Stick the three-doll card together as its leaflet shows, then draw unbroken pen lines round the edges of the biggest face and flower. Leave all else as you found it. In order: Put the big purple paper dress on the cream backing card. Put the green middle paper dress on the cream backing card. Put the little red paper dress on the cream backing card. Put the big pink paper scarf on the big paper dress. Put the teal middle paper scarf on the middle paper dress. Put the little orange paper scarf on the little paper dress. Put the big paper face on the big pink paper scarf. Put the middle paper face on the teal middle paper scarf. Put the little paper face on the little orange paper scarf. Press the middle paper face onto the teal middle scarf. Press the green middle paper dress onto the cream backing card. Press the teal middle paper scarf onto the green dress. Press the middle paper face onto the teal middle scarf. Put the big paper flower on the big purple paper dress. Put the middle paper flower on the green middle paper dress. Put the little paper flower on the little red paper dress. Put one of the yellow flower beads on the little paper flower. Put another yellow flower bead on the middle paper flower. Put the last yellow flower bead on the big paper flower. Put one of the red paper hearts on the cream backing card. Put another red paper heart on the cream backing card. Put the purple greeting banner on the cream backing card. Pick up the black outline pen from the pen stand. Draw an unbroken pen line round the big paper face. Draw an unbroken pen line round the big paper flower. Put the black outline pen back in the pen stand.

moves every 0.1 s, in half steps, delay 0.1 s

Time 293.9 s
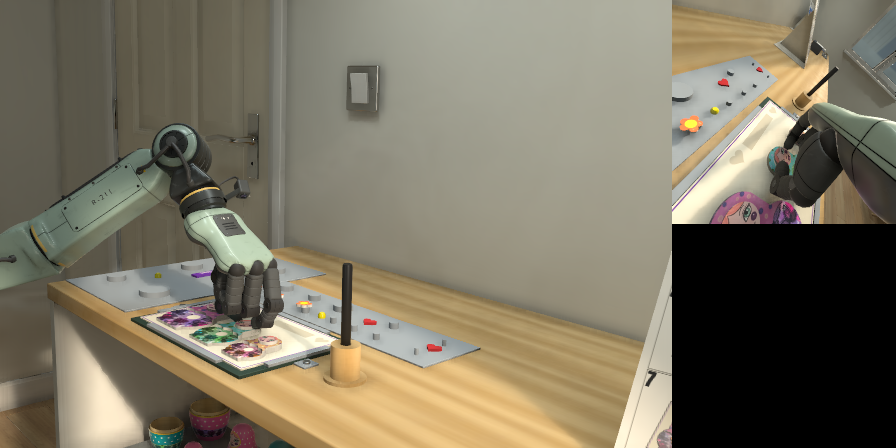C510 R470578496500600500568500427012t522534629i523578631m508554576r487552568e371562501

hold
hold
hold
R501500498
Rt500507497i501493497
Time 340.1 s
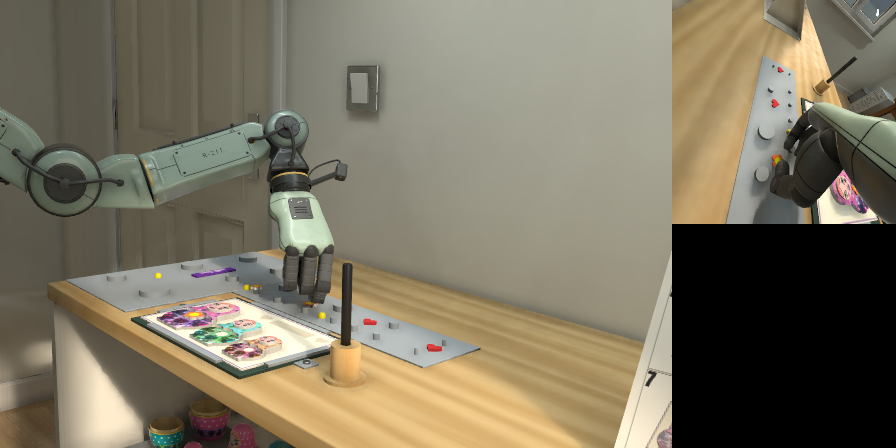C510 R490577532496599512534513407011t522535628i524578630m508553590r487549580e399535521

R498498504493472497500
R498500504493472497500
R498500504493470497500
R496500503494470495500
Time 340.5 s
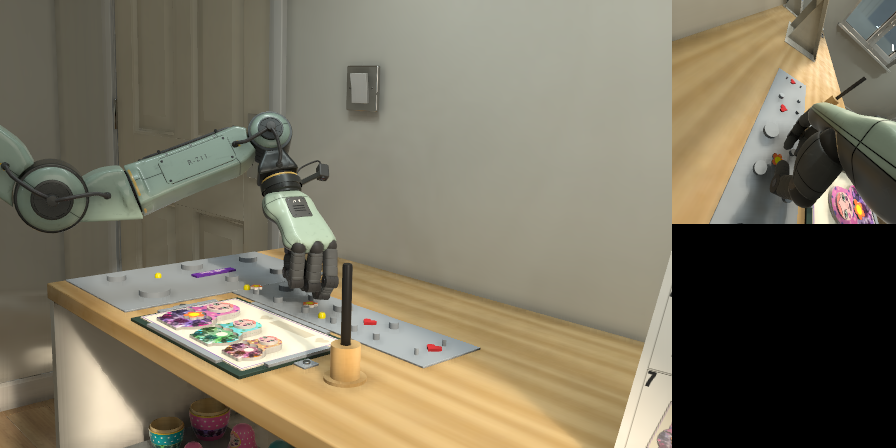C510 R490577532496600506555507417011t522535628i524578630m508553590r487549580e394540521

R499498502494472495500
R499500502493472497500
R498504504495474497500
R499508502497482496500
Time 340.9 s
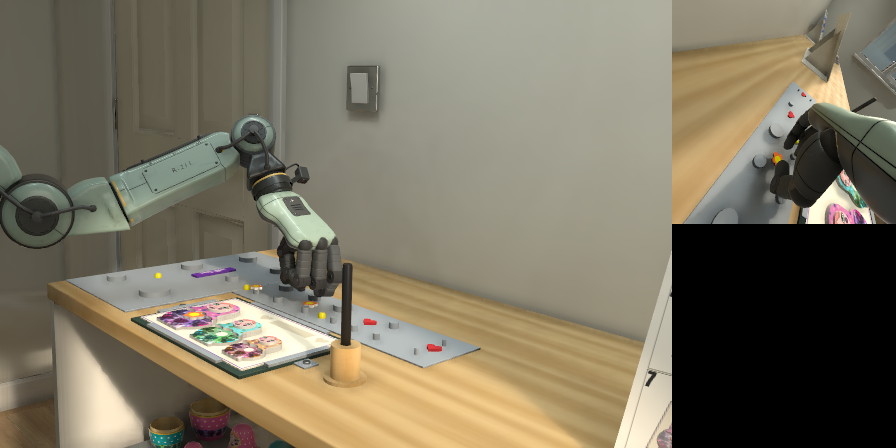C510 R490577533499600501571501430011t522535628i524578630m508553590r487549580e390546519

R498510499497488496500
R500508500498494499500
R500508500
hold
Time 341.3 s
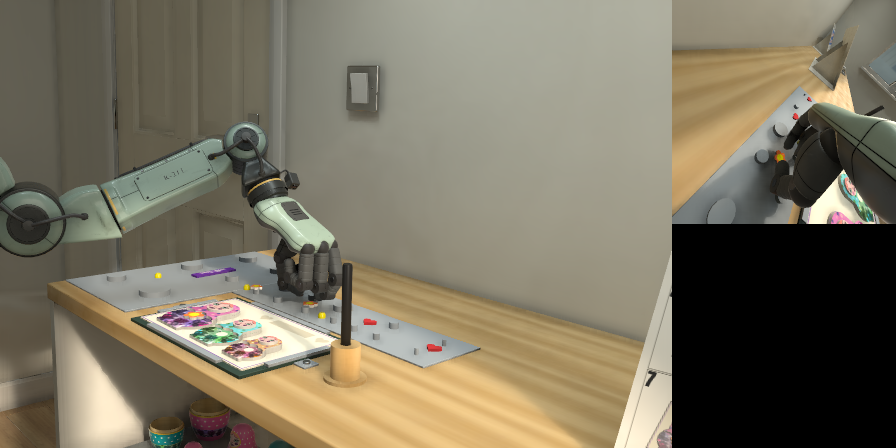C510 R490579532500600499575500434011t522535628i524578630m508553590r487549580e388547518

R500502500
hold
hold
R498500499500508500500
R498500499500514500500
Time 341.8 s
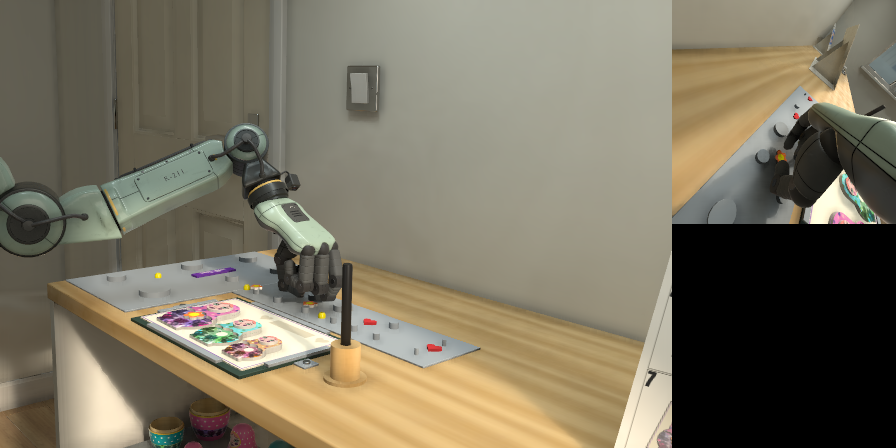C510 R490579532500600499573500432011t522535628i524578630m508553590r487549580e388547519

hold
R500500500500502500500
hold
hold
R500500500500502500500
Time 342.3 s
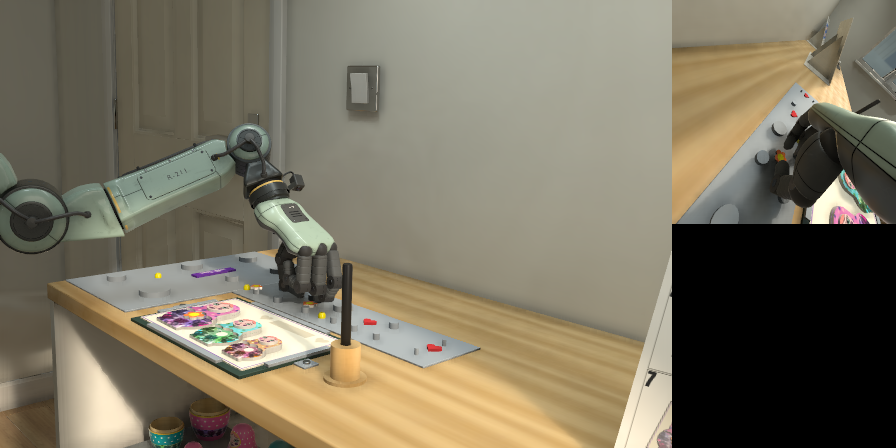C510 R490580532500600499571500429011t522535628i524578630m508553590r487549580e389546519

R500502500
R500504500500502500500
R501506498500504500500
R501506498
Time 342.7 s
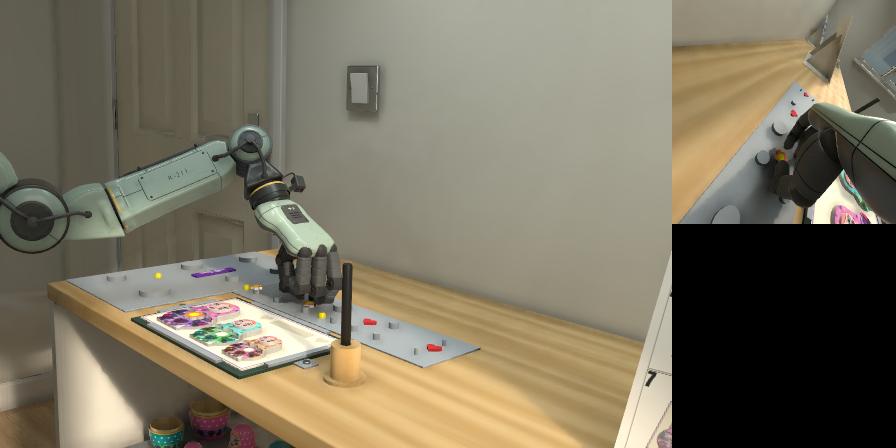C510 R490580532500600499569500428011t522535628i524578630m508553590r487549580e389546519

R500506500
hold
R499502502
hold
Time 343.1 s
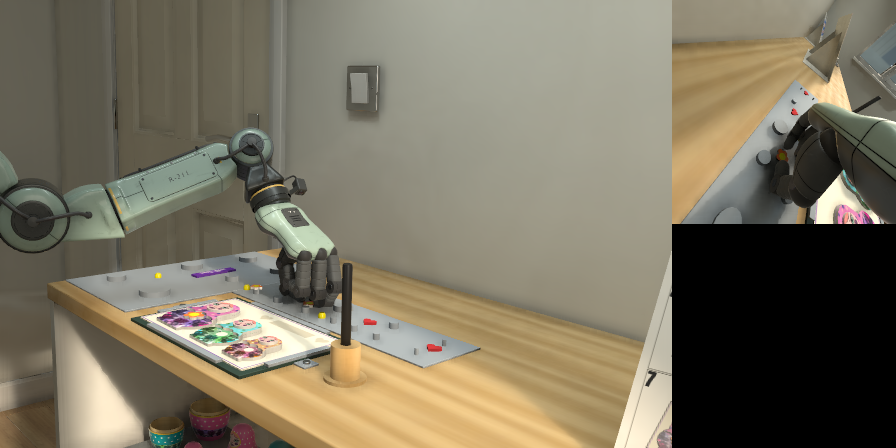C510 R490582532500600499569500428011t522535628i524578630m508553590r487549580e389546519

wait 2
Rt500503500i500497500
Rt500505500i500495500
hold
Ri501495500
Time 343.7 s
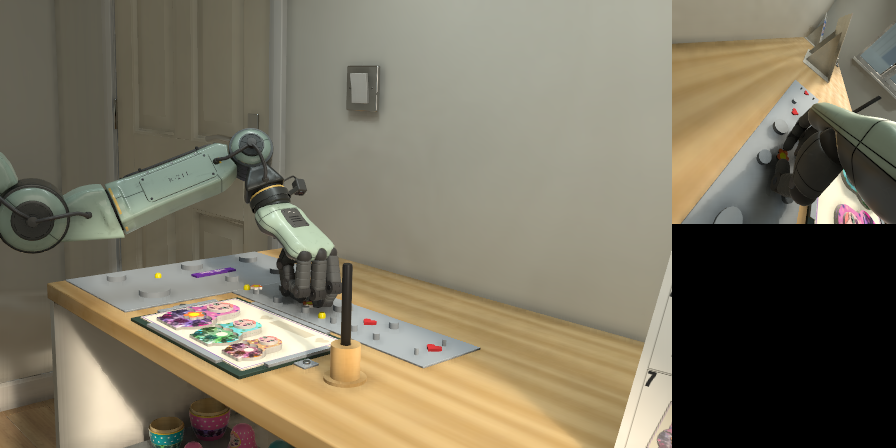C510 R490582532500600499569500428004t522539628i524574630m508553590r487549580e389546519

Ri501495500
Rt500501500
Rt500499500i500498500
Rt500500499i500499499m500500499r500500499
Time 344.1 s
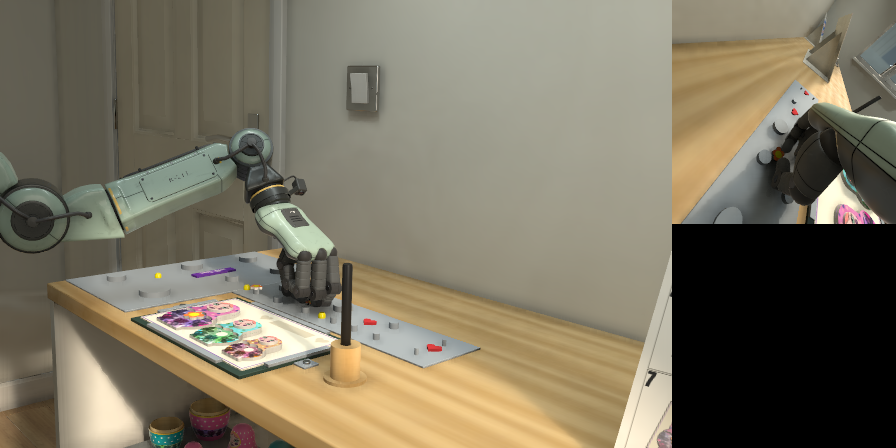C510 R490581532500600499569500428002t522540628i524570631m508553589r487549579e389546519

Rt500502498i500497498m500499496r500500496
R498500499
Rt501503499i501496499m500500496r500500496
R498498499m500500496r500500497
R498494499m500500496r500500497
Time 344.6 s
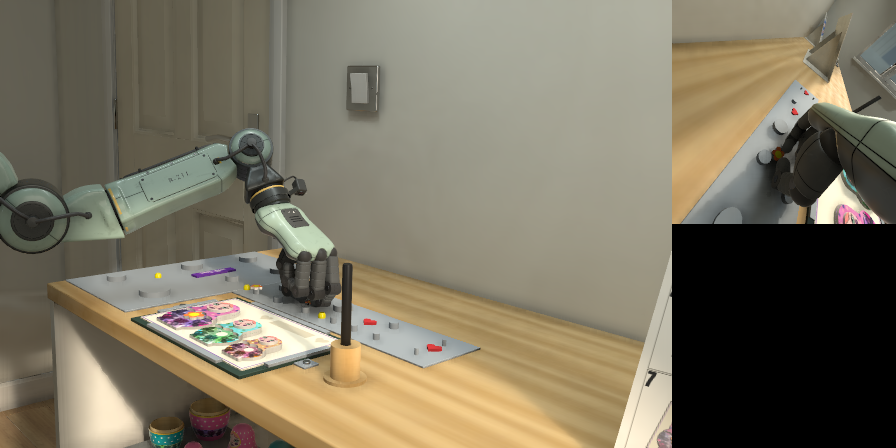C510 R490581532500600499569500428002t522540628i525570631m508552584r487549574e389546519

R500490500t500504499m500500496r500501497
R500488500m500500496r500501497
R500484500
R500480500m500501498r500501498
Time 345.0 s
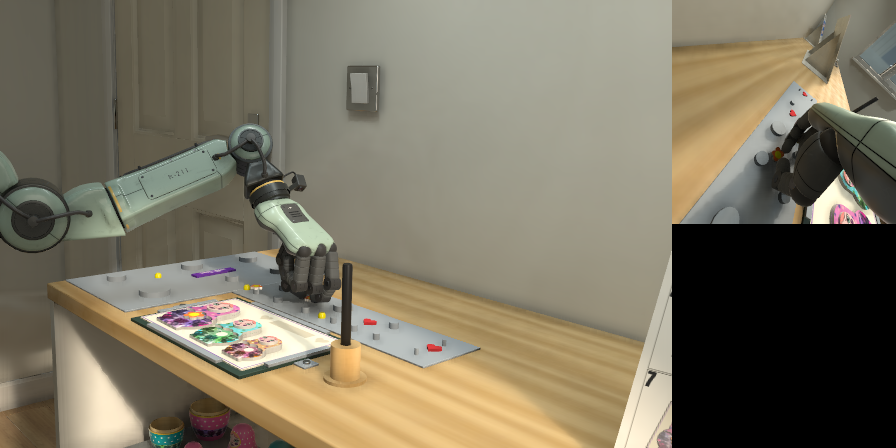C510 R489579532500600499569500428002t522540629i525569631m508552579r487550571e389546520

R493480492
R484484479
R474490465500498500500
R470496452500496500500
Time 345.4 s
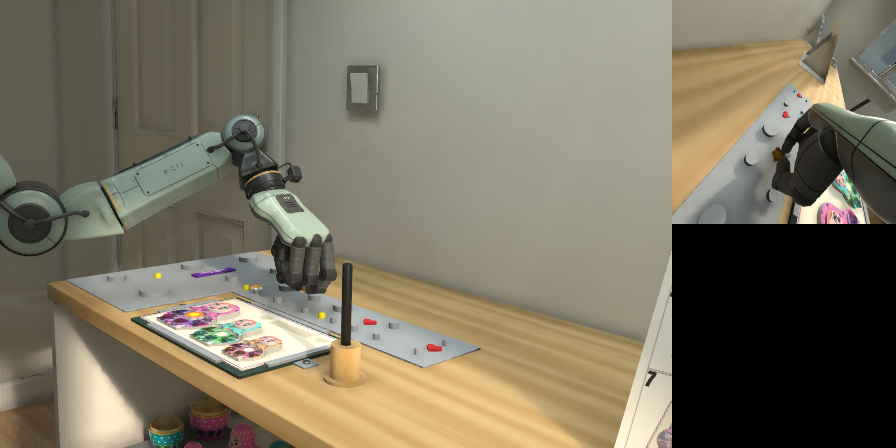C510 R486575528500600499570499428002t522540629i525569631m508553578r487551570e387549517

R463500442
R459500438499496502500
R459500433499496502500
R457500433500496500500
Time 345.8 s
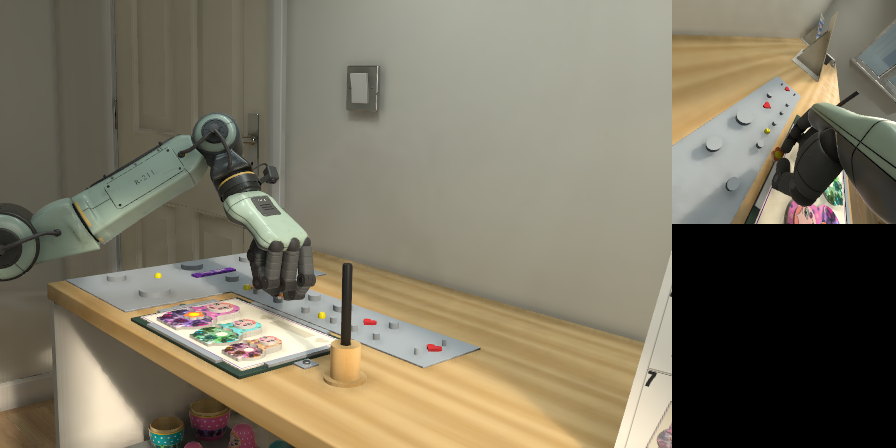C510 R478575514500600499572500430002t522540629i525569631m508553578r487551570e379556509

R454498434500496500500
R454498434499496502500
R458500435
R464502441499498502500
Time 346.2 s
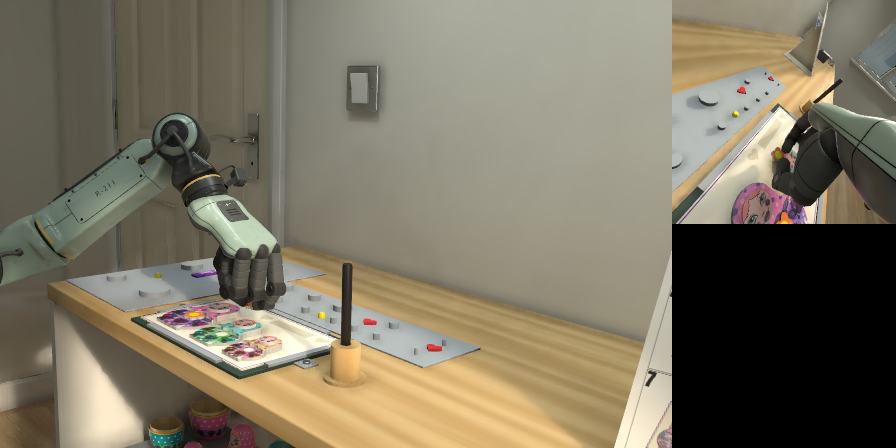C510 R468575499500600500574500432002t522540629i525569631m508553578r487551570e371563502

R469500449499496502500
R473500456
R476504466
R484510479
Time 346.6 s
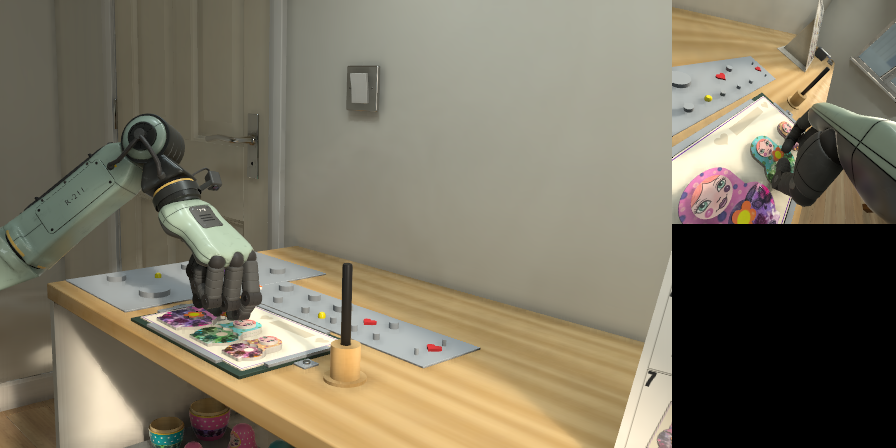C510 R461575490500600500575500434002t522540629i525569631m508553578r487551570e365566497

R493514488500500500500
R498512495
R501510498
R500508500
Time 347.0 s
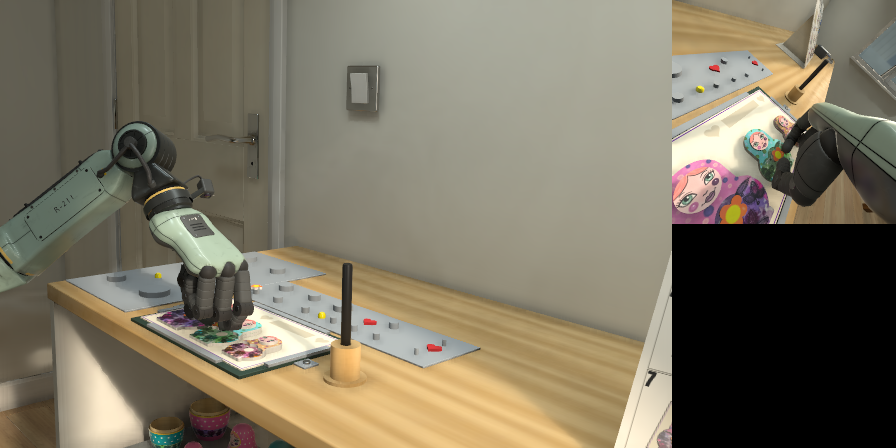C510 R461578488500600500575500434002t522540629i525569631m508553578r487551570e363567496

hold
R500502500
hold
hold
hold
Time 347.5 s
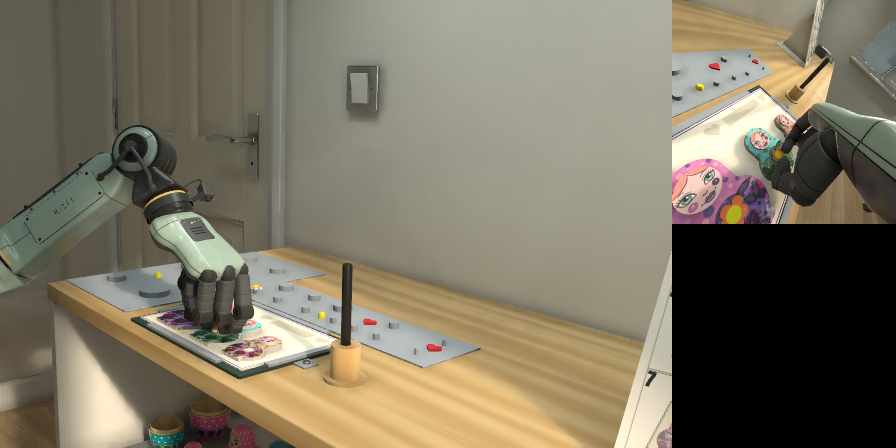C510 R461578488500600500575500434002t522540629i525569631m508553578r487551570e363567496

hold
R500500500500502500500
R500502500500506500500
R500502500500506500500
R500502500500504500500
R501500498500504500500
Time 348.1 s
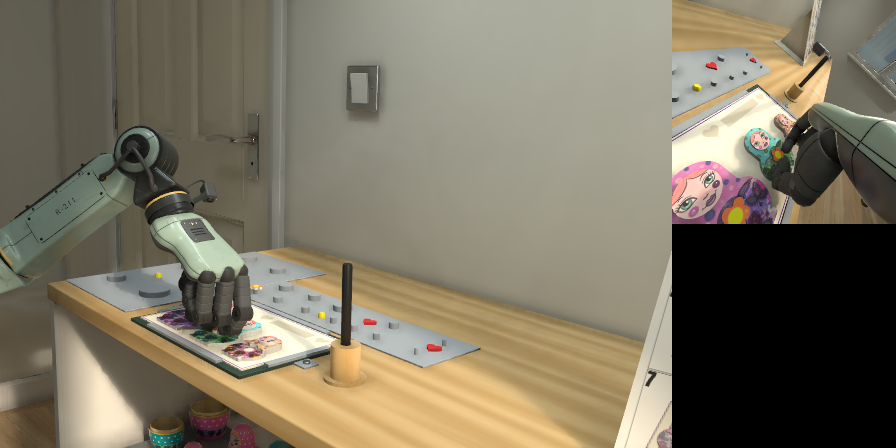C510 R461579488500600500573500431002t522540629i525569631m508553578r487551570e363567497

hold
hold
hold
R498500499
R498502499
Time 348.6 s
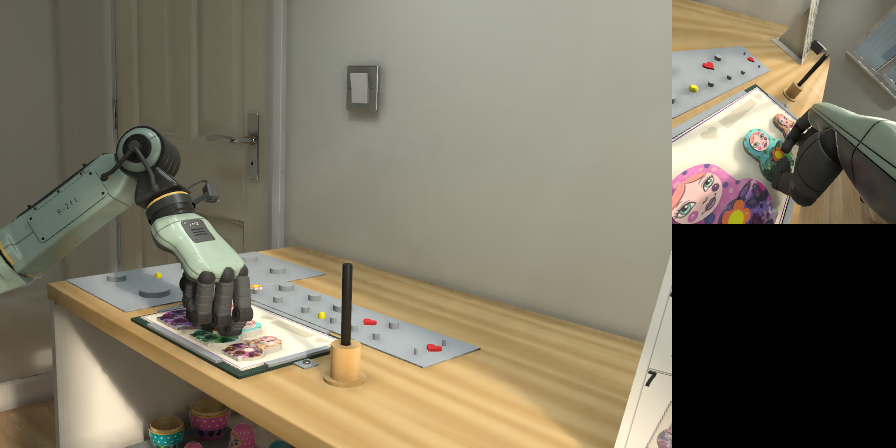C510 R461579487500600500572500430002t522540629i525569631m508553578r487551570e363567497

hold
hold
R502500501
hold
R500502500
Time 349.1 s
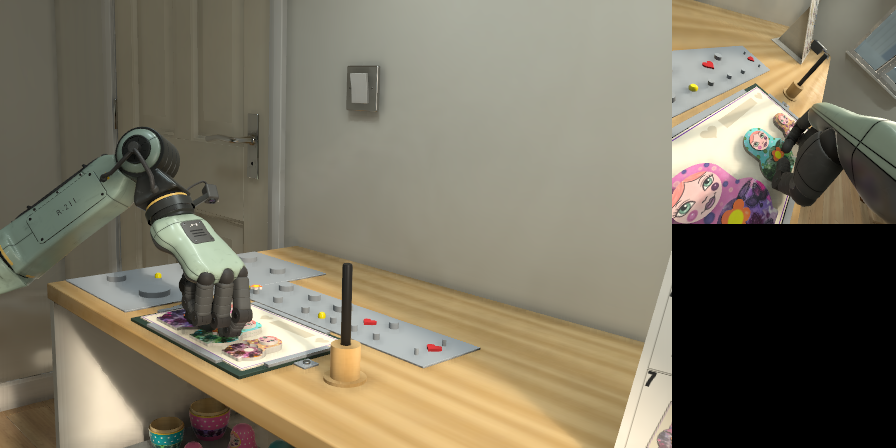C510 R461579487500600500572500430002t522540629i525569631m508553578r487551570e363567497

hold
R501502498
R501502498
hold
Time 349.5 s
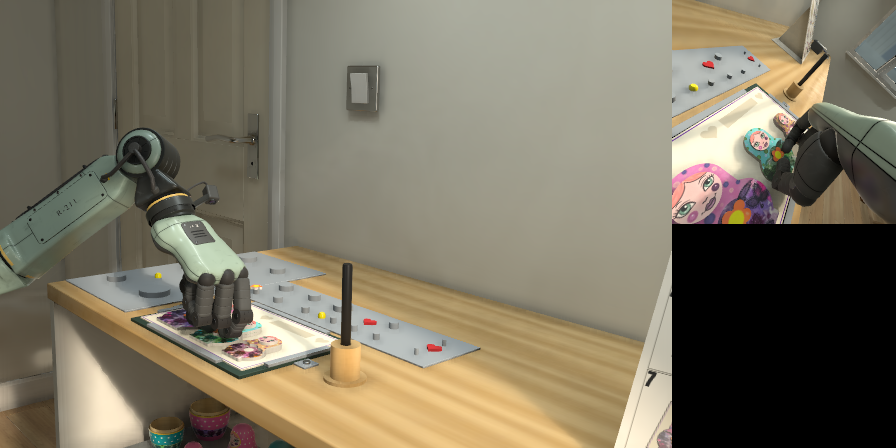C510 R461579487500600500572500430002t522540629i525569631m508553578r487551570e363567497

R500504500
hold
R500504500
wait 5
Rt502503499
Ri500498499m500500501r500500501
R500502500t502502499m500500502r500500502
R500500500t501502499m500500503r500499502
Rm500500503r500499502
R502498501r500499502
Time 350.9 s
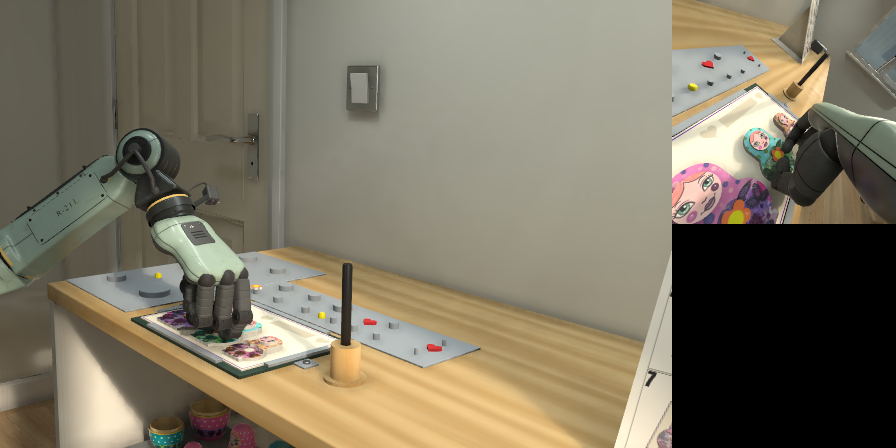C510 R461580487500600500572500430002t523539629i524569631m508553581r487550572e363567497

Ri500499499m500500502r500500502
R500498500
Rm500500502r500500501
hold
Rr500500501
hold
Rt500501500i500499500
hold
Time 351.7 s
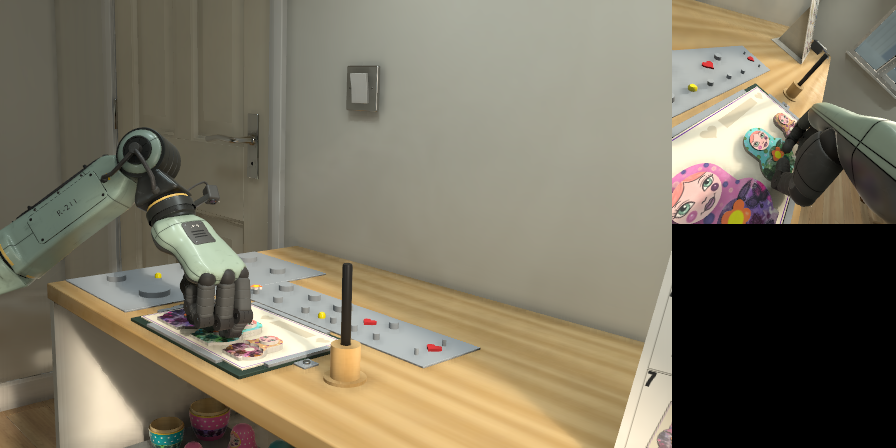C510 R461579487500600500572500430002t523539629i524569631m508553584r487550575e363567497

R500500500t500499500i500501500r500500499
hold
Rt500498500i500502500
Rt500497500i499504500m500500501r500499502
Ri499505500m500500503r500499504
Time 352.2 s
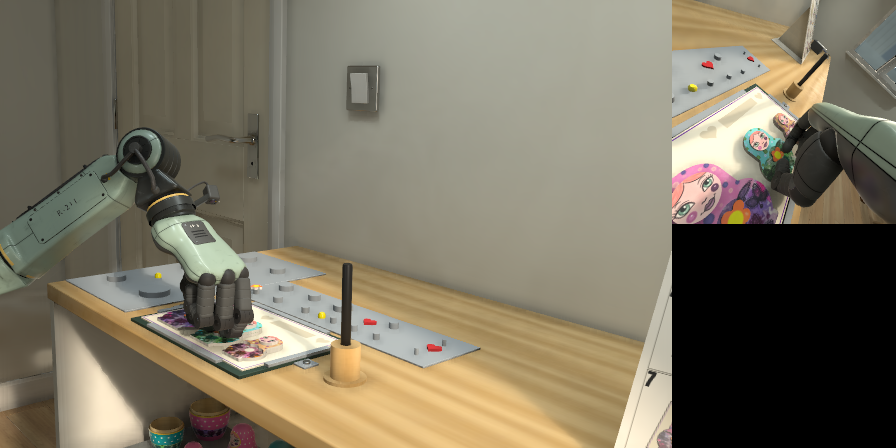C510 R461579487500600500572500430005t522538629i524572631m508553584r487549574e363567497

Rt500499500r500499504
Rm500500503r500500503
Rt500501500r500500502
Rm499500502
Rr500500501
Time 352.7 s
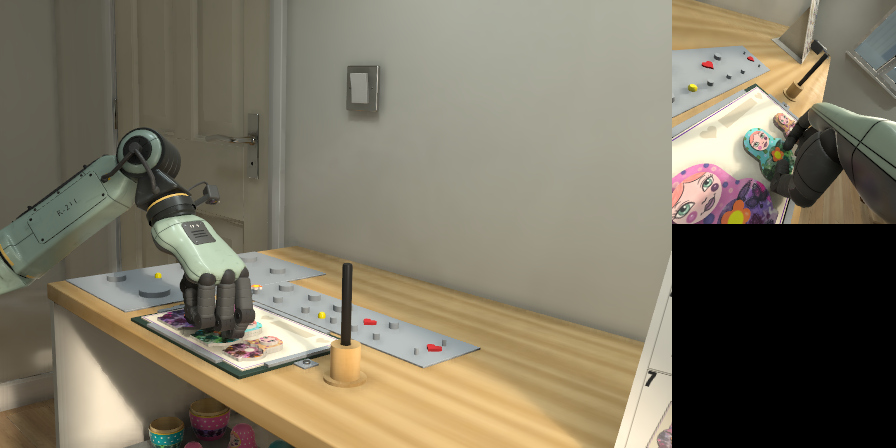C510 R461579487500600500572500430008t522537629i524576631m508553589r487548579e363567497

R499498502
R499496502m500500501
R500492500
R498488499
R498486499
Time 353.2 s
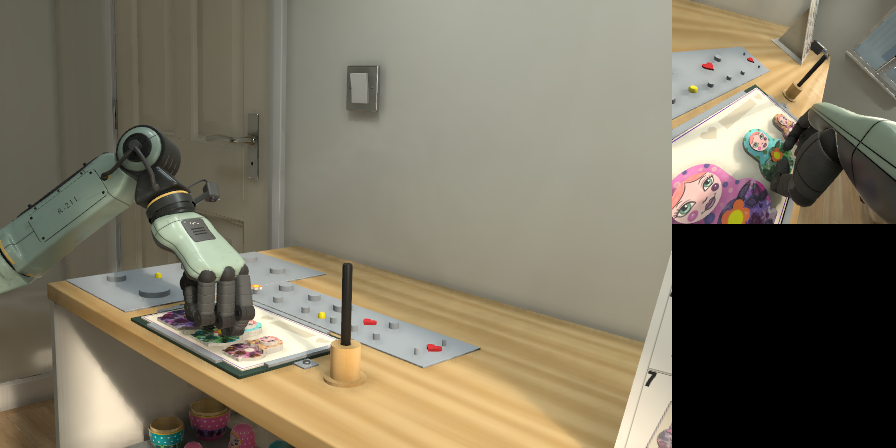C510 R461578487500600500572500430007t522537629i524576631m508553589r487548580e364567497

R500484500
R500484504
R501486521
R505488540
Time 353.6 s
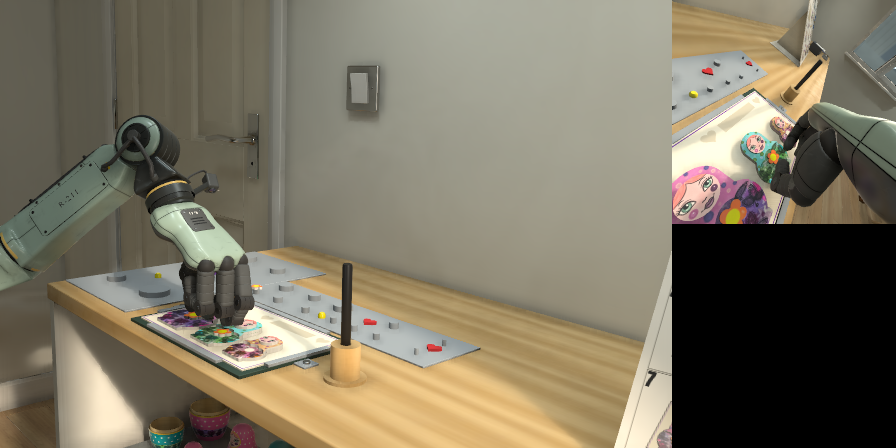C510 R461574489500600500572500430007t522537629i524576631m508553589r487548580e365566498

R507492559
R507498572
R506500583
R505498591
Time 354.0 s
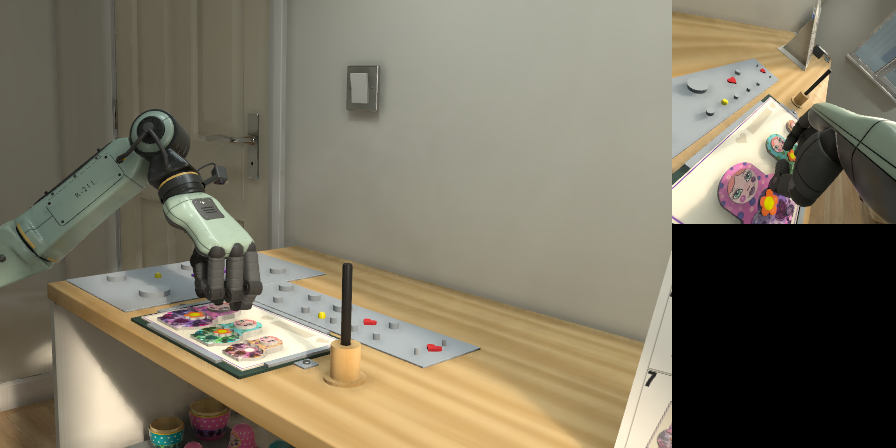C510 R462573504500600499572500430007t522537629i524576631m508553589r487548580e368564504

R506500594
R508502593
R508502593
R507498590
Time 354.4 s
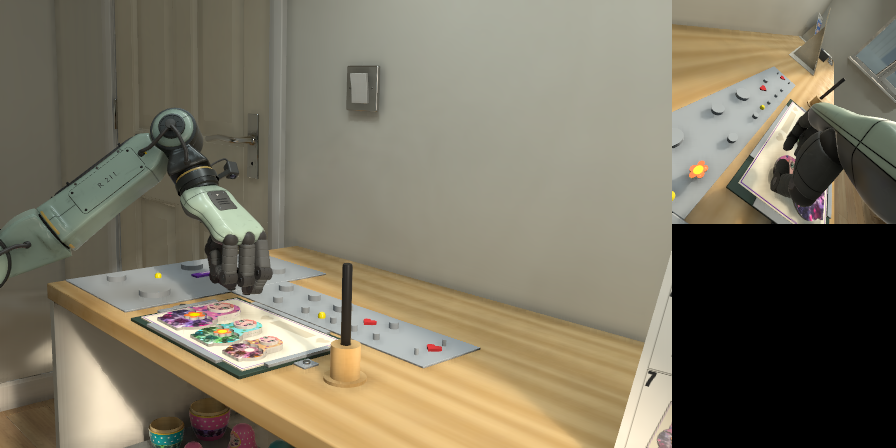C510 R464574525500600499572500430007t522537629i524576631m508553589r487548580e372560514

R507500586
R506502579
R504504564
R503508548
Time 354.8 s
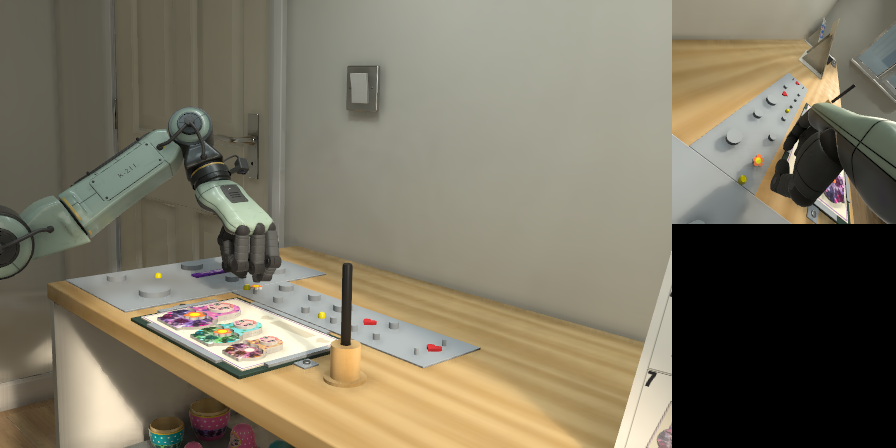C510 R465574542500600499572500430007t522537629i524576631m508553589r487548580e375556522

R502512528
R499514506
R498510499
hold
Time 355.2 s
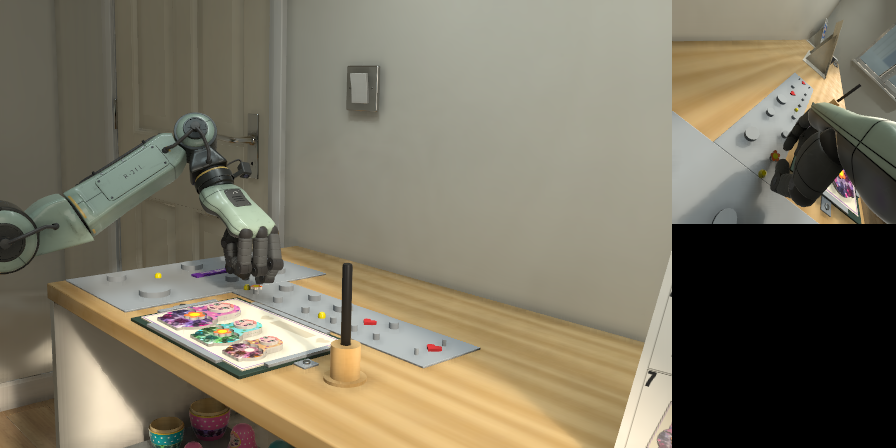C510 R466577546500600499572500430007t522537629i524576631m508553589r487548580e374556523

hold
R502502501
hold
R503504499
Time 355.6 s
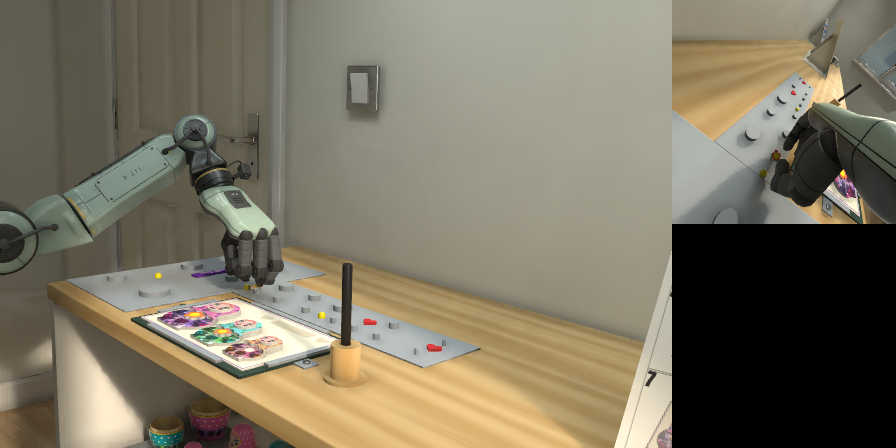C510 R466577546500600500572500430007t522537629i524576631m508553589r487548580e374556523

R503506499
R501508498
R500508500
R500506500
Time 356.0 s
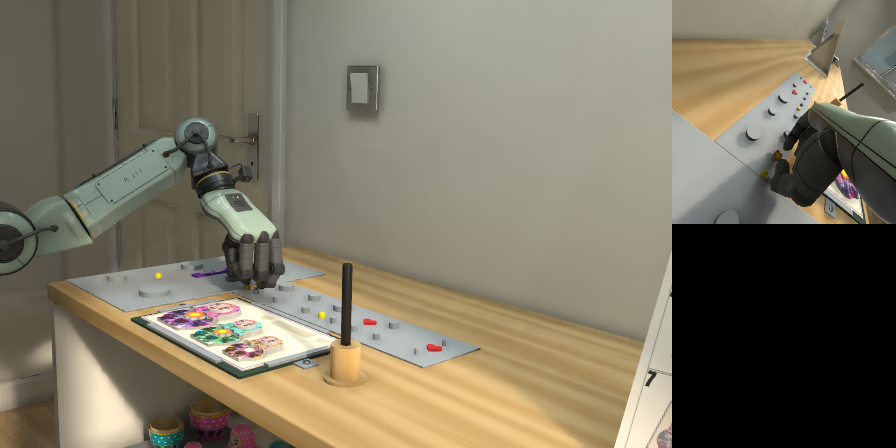C510 R466579546500600500572500430007t522537629i524576631m508553589r487548580e374556523

R500504500
hold
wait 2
Rt500503500i501496500
Rt500504500i501495500
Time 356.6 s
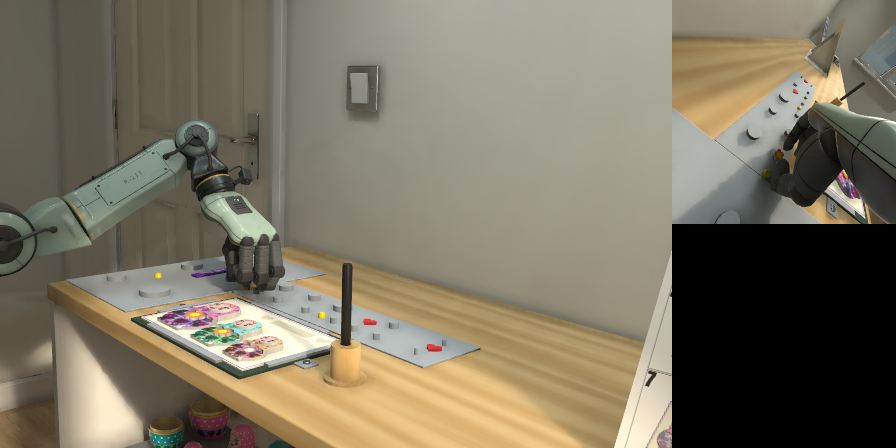C510 R466579546500600500572500430007t522537629i524576631m508553589r487548580e374556523

Ri501495500
Rt500503500i500495500
Ri500495500
Rt499503500i500495500
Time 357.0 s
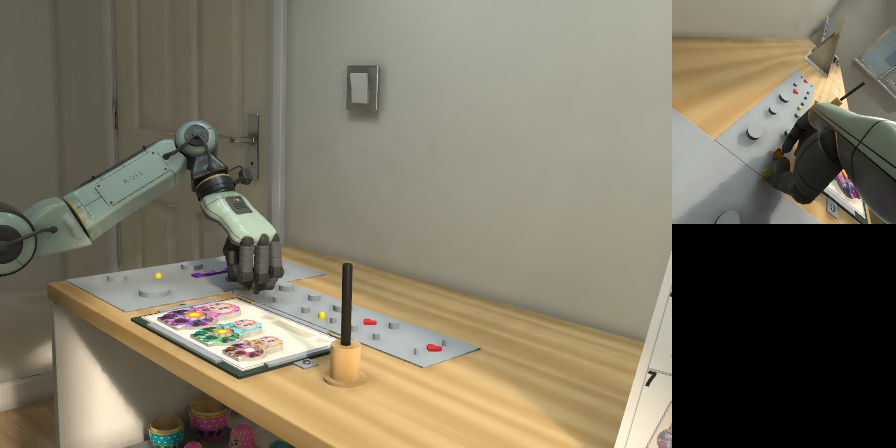C510 R466579546500600500572500430000t523542629i524569631m508553589r487548580e374556523

Rt500499500i500499500
Rt500502498i500498498m500500499r500500499
Ri501497498m500500496r500500496
Rt501504498i501496498
